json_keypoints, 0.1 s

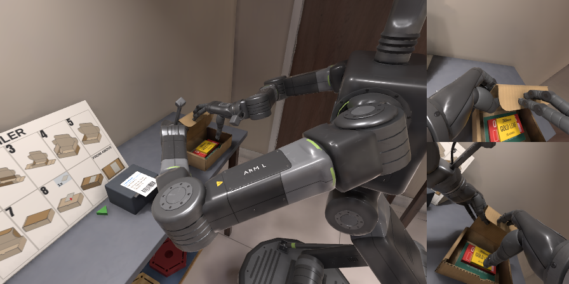R 474 -8 948, 49 -2 -87, 87 -4 49, 96, tips 15 -12 123, 21 97 126, 4 108 125, -13 106 122, -28 104 102. L 560 19 928, -3 -87 -49, -100 1 5, 2, tips 15 -34 123, 22 -50 125, 4 -52 124, -12 -54 120, -27 -54 109. Base. Camera 97 631 1364, 40 -74 -55, -88 -48 1
{"right": {"points": [415.8, -6.0, 1052.6, 423.5, -6.1, 919.6, 524.8, -10.6, 976.0], "thumb": [14.8, -12.5, 122.8], "index": [21.0, 97.1, 126.3], "middle": [3.8, 107.6, 125.1], "ring": [-12.5, 106.5, 122.0], "little": [-28.3, 104.5, 102.2]}, "left": {"points": [563.4, 123.2, 986.7, 548.9, 18.8, 928.3, 570.9, 18.6, 927.3], "thumb": [14.6, -33.8, 123.4], "index": [21.6, -50.0, 124.9], "middle": [4.5, -51.8, 124.4], "ring": [-11.8, -53.8, 120.1], "little": [-27.3, -53.7, 109.0]}, "base": [0.0, 0.0, 0.000]}

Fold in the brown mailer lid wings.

{"right": {"points": [418.1, -6.0, 1048.4, 428.4, -6.7, 918.0, 520.1, -10.7, 966.8], "thumb": [14.8, -12.6, 122.7], "index": [20.2, 91.0, 127.3], "middle": [4.1, 102.8, 126.1], "ring": [-12.3, 106.5, 122.0], "little": [-28.0, 104.1, 102.2]}, "left": {"points": [564.5, 123.2, 983.2, 551.3, 19.0, 924.4, 571.2, 19.0, 923.3], "thumb": [18.0, -65.4, 109.1], "index": [19.5, -31.6, 116.0], "middle": [4.8, -43.4, 119.5], "ring": [-12.2, -52.9, 119.8], "little": [-26.7, -51.0, 108.1]}, "base": [0.0, 0.1, 0.000]}
